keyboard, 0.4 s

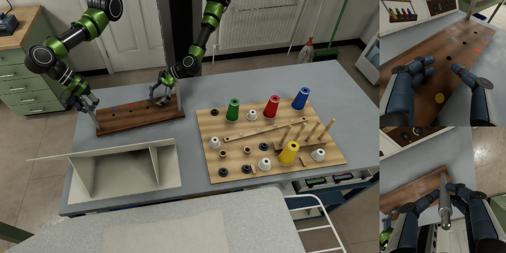R -420 649 590, -1 100 0, -100 -1 9, 5, tips 0 -12 144, 12 14 147, -12 8 146. L -191 769 736, -52 50 -69, -80 0 60, 31, tips 0 24 145, 12 -23 147, -12 -23 147. Base. Camera 813, -3 80 60, 100 4 0

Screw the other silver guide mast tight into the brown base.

R> a1 s2 e35 x5 thumb 0 4 -2 index 0 -2 -1 middle 0 -3 -1 L> z3
